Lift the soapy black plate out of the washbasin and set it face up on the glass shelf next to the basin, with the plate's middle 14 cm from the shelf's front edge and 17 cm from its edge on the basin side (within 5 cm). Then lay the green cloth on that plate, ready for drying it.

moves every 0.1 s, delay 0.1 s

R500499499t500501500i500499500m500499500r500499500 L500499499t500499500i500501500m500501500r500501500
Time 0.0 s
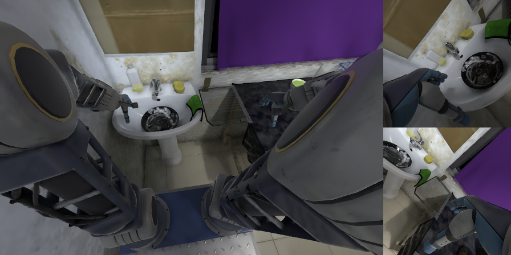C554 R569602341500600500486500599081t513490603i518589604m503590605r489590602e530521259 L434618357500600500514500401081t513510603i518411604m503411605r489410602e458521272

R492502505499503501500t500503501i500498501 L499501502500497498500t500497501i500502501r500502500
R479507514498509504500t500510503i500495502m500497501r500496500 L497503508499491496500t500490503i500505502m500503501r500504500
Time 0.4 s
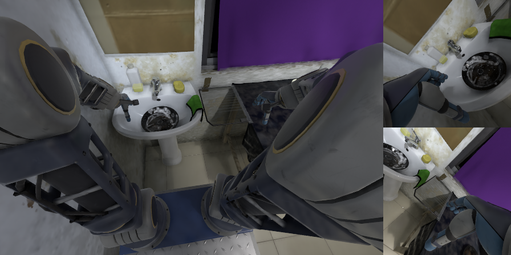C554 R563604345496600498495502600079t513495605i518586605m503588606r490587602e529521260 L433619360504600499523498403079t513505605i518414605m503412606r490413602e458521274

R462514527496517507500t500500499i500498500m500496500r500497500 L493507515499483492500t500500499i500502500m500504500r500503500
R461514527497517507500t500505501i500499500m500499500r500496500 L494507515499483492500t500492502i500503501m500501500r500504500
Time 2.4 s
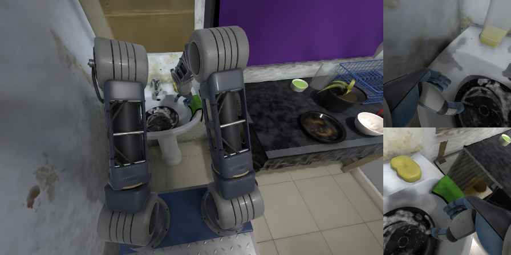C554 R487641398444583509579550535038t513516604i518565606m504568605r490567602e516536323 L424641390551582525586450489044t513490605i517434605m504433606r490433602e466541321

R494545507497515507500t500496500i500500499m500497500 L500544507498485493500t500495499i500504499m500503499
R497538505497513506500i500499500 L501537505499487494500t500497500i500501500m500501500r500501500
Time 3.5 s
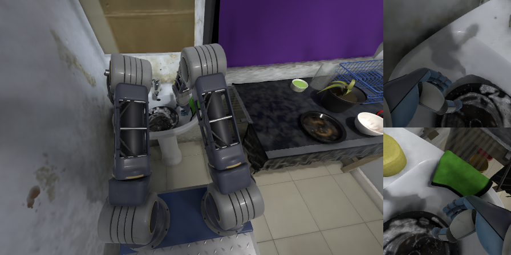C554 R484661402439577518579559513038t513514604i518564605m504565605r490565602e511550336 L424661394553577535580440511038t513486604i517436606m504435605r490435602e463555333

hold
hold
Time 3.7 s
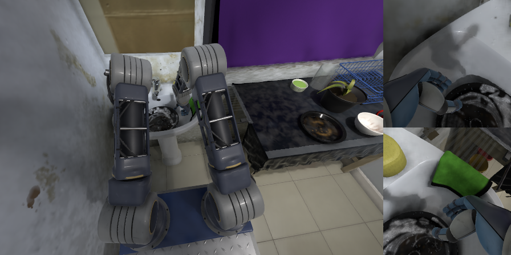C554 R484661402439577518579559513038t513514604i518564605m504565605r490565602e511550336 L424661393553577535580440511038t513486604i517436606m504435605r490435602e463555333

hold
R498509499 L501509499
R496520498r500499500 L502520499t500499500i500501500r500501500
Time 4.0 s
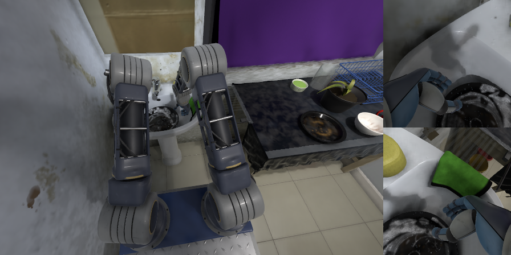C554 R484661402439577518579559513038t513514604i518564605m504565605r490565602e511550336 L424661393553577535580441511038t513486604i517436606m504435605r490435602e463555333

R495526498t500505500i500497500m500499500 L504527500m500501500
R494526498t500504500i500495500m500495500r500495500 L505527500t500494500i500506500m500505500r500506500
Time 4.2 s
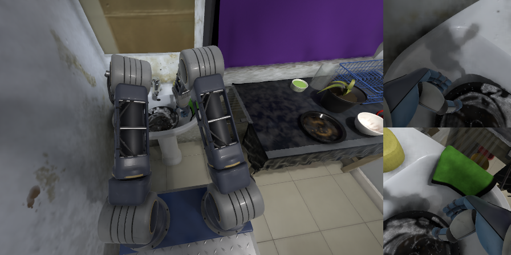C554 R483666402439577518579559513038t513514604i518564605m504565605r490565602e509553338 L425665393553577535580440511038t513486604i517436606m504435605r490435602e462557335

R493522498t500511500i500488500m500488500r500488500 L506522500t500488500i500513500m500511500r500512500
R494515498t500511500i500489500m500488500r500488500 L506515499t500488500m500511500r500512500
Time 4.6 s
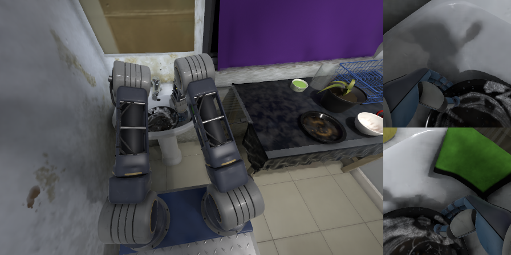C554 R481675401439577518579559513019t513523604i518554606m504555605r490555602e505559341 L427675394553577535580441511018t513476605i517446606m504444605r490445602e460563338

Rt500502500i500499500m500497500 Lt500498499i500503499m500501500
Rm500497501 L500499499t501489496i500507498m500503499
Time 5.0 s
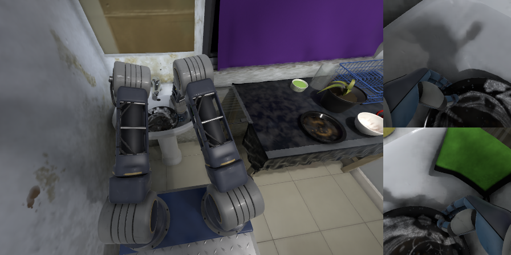C554 R480676401439577518579559513008t513530603i518550605m504552605r490552602e504560341 L428676394553577535580441511010t513472603i517451604m504448605r490448602e460563338

R500499499t500501501i500497500m500496500r500496500 Lt499507502i500496501m500503501r500505500
Rt499502501i500496500r500495500 Lm500504501
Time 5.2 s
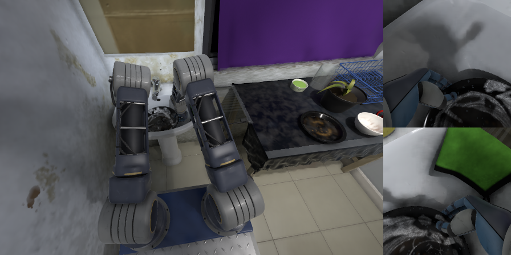C554 R480676401439577518579559513009t513530604i518550605m504553605r490550602e504560341 L428676394553577535580440511005t513468603i517452604m504449605r490448602e460563338

Rt499494502i500503501m500496501 Lm500504501r500505500
Rm500495500r500494500 Lt500504501m500505500r500506500
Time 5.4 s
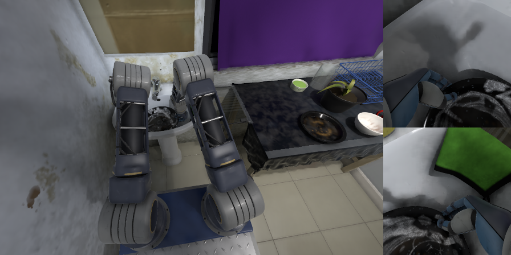C554 R480676401439577518579559513005t513532604i518549605m504550605r490548602e504560341 L428676394553577535580441511008t513471604i517450605m504451605r490451602e460563338

Rt500497500m500495500 Li500499500m500506499r500505500
Ri500501500m500494500 Lt501493498i500503499m500502498r500502500
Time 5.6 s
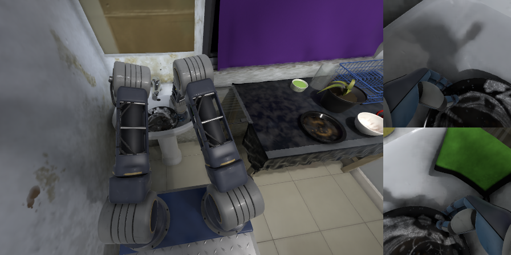C554 R480676401439577518579559513007t512529605i518550606m504547606r490545602e504560341 L428676394553577535580441511011t512475604i517449605m504453606r490454603e460563338

Rt501514496i500492498m500497498r500497499 Lt502480493i500510497m500505497
Rt503525490i499485495m500495496r500496498 Lt504470486i499516494m500507495
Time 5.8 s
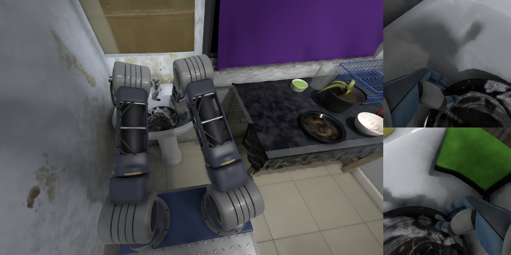C554 R480676401439577518579559513008t513528605i518551606m504545606r490543603e504560341 L428676394553577535580441511009t513474604i517449605m504455605r490456603e460563338

Rt504532483i499481491m500493494 Lt503474487i499514494m500508496
Rt504528484i499484492m501491494r501496498 Li499513494m501510495r500502499
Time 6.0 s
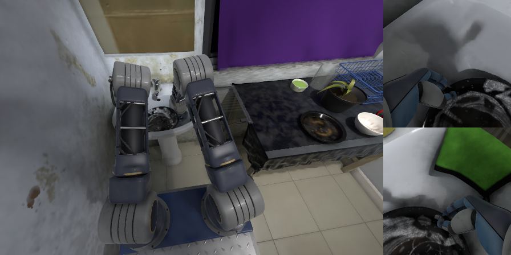C554 R480676401439577518579559513000t513534604i518547605m503545605r489542602e504560341 L428676394553577535580440511000t513465602i517454604m503455605r490456603e460563338

R501495499t504527485i500484492m501490495r502494497 L500494499499500500500i500514493m501511494r501506497
R501485499498500499500t504526486 L500485498498500500500i501515493m501512494
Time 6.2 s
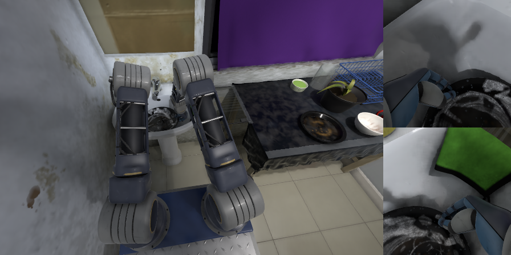C554 R480676401439577518579559513000t513536603i515546604m503545604r489543602e504560341 L428676394553577535580440510000t513464602i516453604m503454605r490456603e460563338

R502474497496500499500i502483492 L501474497496500500500
R503465493494500499500r500497499 L503466494494500499500t504477487r500502499
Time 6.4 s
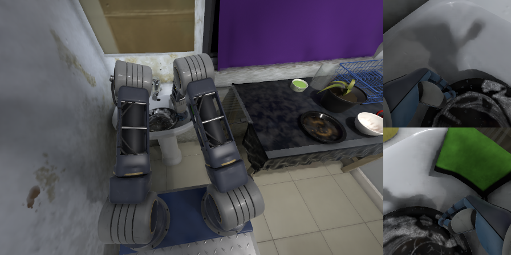C554 R480673401439578517580559513000t513536603i514547604m503544604r490541601e505558340 L428673393553578534580441511000t513465602i514454604m502456604r490458601e462562337

R506461488492500499500 L506460490492500499500
R510459484491500499500 L510458484491499499500
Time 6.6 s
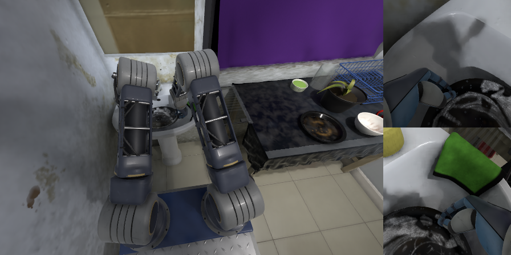C554 R481666400440579514580559510000t514536603i517547605m503543604r490540601e508553338 L428666392554579530579441514000t513465602i514454604m502456604r490459601e466559335

R515459481494501499500e520473481 L515459480494499499500
R520461479499500499500 L520462479499500499500
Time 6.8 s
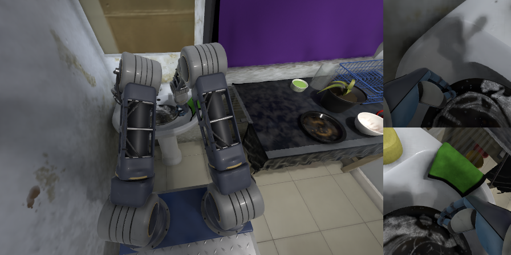C554 R483657396440580508580559506000t515536603i519547605m503543604r490540601e511547334 L431657389554580525579441518000t513465602i514454604m502456604r490458601e470554332

R521467480502500500500t500526485m501493496 L520467480502500500500t502477488i503516493r500501500
R517475484503500500500 L516475484503500501500
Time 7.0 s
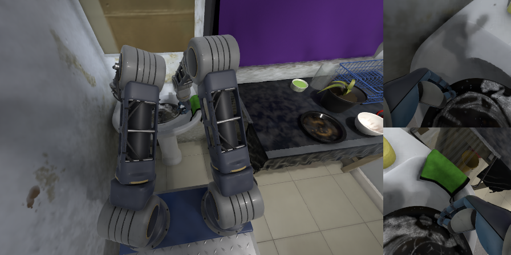C554 R487648392441580507581559505000t515536603i519547605m503543604r490540601e516540328 L435649384555580525578441519000t513464602i514454604m502456604r490458601e474547326

R511484490502500500500 L511484489
R505492496501500500500 L505492494501500500500
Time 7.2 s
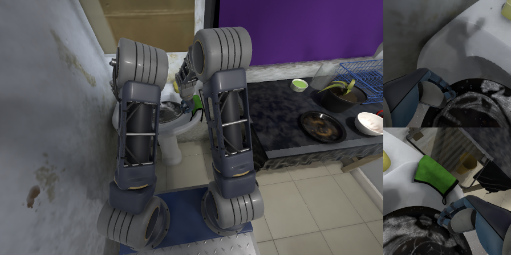C554 R491643388441580509580559507000t515536603i519547605m503543604r490541602e519535323 L439643381554580526579441517000t513465602i514454604m502456604r490458601e477541321

hold
R500499499
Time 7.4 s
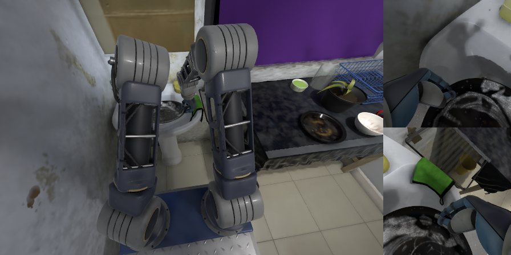C554 R492641388440580510580559507000t515536603i519547605m503544604r490541602e520534322 L440641380554580527579441516000t513465602i514454604m502456604r490458602e477540319

hold
R506499501501500500500 L506499500501499500500i503517491
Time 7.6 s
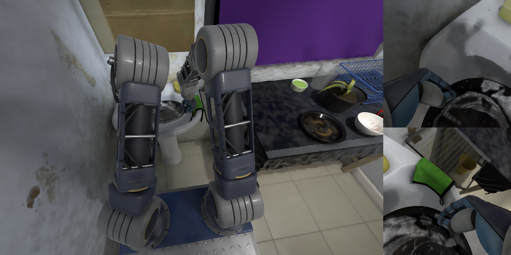C554 R492641387440580510580559507000t515536603i519547605m503544604r490541602e520534321 L440641380554580527579441516000t513465602i514454604m502456604r490458602e477539319

R519499506503498500500 L520498502503497501500
R533498511505496501500t499526486i498482491r501496498 L535497503504495501500
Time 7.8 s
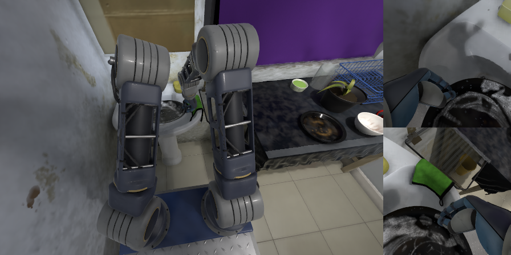C554 R494641388440579510580559508000t515536603i519547605m503544604r490541602e520534321 L442641380554579529579441517000t513465602i515454604m502456604r490458602e478539318

R544499514507494502500 L546497503506494502500t502477487i501516492e533497486
R550499517508493502500 L552497504508493502500
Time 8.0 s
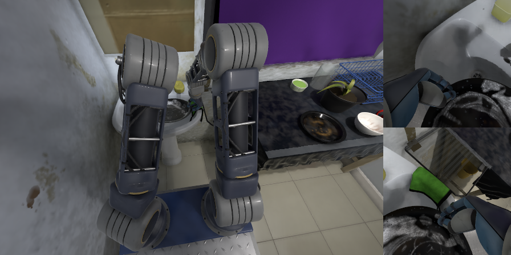C554 R503641391439578511579560514000t514536603i517547605m502544604r490541602e524534322 L451641381552579534579441518000t513465602i516454604m502456604r490458602e482538316

R552499518508493502500 L555497504508492502500
R551499518508493502500 L555498504507492502500t500477488i498514493
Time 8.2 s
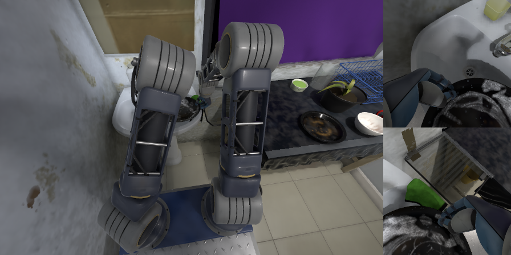C554 R514641396437576513577560522000t514536603i517547605m502544604r490541602e532534323 L463640383548577541579441518000t514465602i519454604m502456604r490458602e491538312

R551499518508493502500 L555498504507493502500
R550499520507494502500 L555499505507493502500
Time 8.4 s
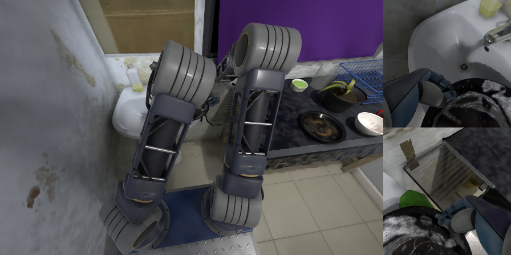C554 R525641400435575513574560530000t514536603i517547605m502544604r490541602e540535324 L475640384544576548579441520000t514465602i516454604m502456604r490458602e499538308

R549499521506494501500e546517504 L555500507507493502500i502517491m502511494
R549499522505494501500 L554501510506493502500
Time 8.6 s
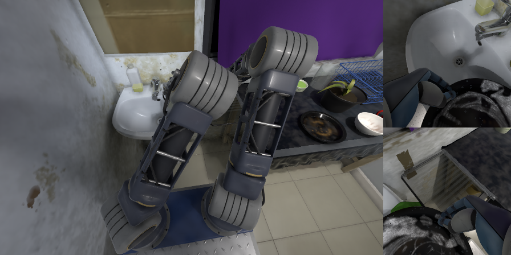C554 R536641405433573514572559536000t514536603i516547605m502544604r490541602e550538325 L487640386540574554578442521000t513465602i514454604m502456604r490458602e509541304

R549499524504494501500 L553502512504494501500
R547500525504494501500t499525486i500481490 L553503514503494501500t499477487i500515492m498510494r500500501
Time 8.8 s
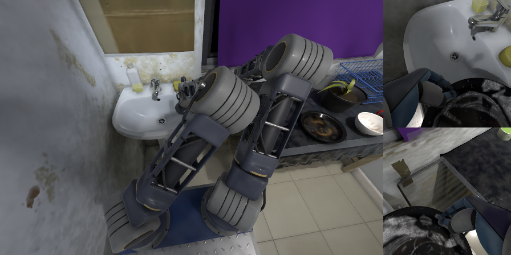C554 R547641410432572513569559542000t514536603i516547605m502544604r490541602e560542326 L499640389537572559578442522000t514465602i517454604m507456605r490459601e519546300

R546502526503494500500 L552503516502494501500
R546504527501495500500 L552503518501494500500e524532502
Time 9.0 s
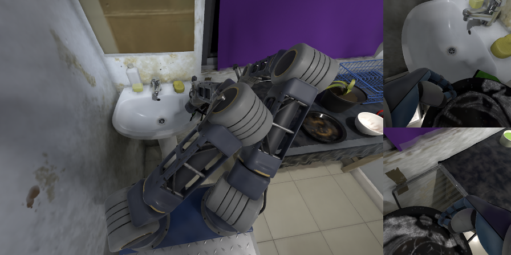C554 R558641416431571511567558547000t513536603i517547605m502544604r490541602e569548327 L510641392533571562578442525000t514465602i516454604m506456604r490458602e527553298

R545504529500495500500 L550503520501494499500i501516492r501504498e514528509
R543506529500495500500 L548506521501494500500e508527515
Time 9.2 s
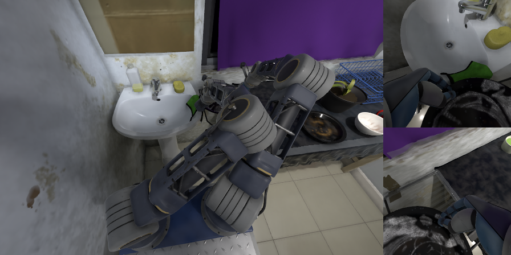C554 R568642422430571508565558550000t513536603i517547605m502544604r490541602e575555330 L522642397530571564576442528000t513464602i514454604m505456604r489458603e533561298

R539510528501495500500 L544510519500495500500
R533517524501496500500 L537517516500496499500i498514493m499511494e503530519
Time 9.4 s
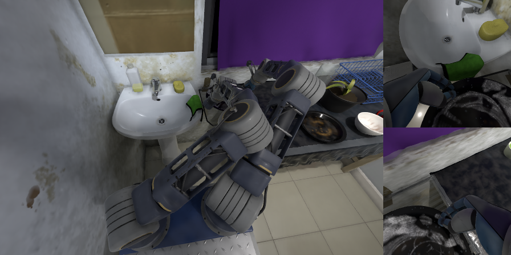C554 R577644429429571505562558552000t513536603i517547605m502544604r490541602e579566335 L532644402527571565575442531000t514465602i520454604m505456604r490459602e535567301

R521530516 L524530511i497512494e500527519
R510538510501499499500 L512537507501499500500e499524517
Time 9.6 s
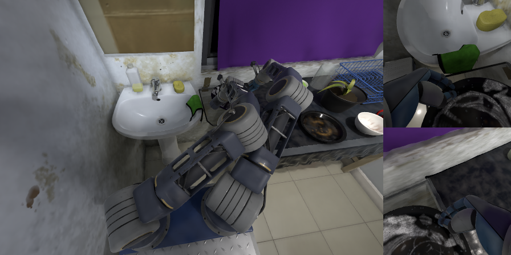C554 R584649434429570503560558554000t513536603i517547605m502544604r490541602e581577339 L540649405526571566574442534000t514465602i522455604m506456604r490459602e536573305

R503538505 L504537503
R500532501t498525486 L499532501e499517511
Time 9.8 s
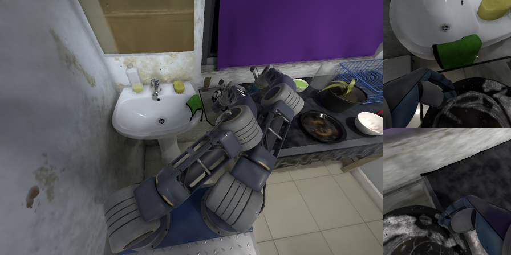C554 R586658435429571503560558555000t513536603i517547605m502544604r490541602e581587342 L541658407525571566574442534000t514465602i520454604m506456604r490459602e536579308

R500521500 L499522500t499477488i497514493
R500512500 L499512499
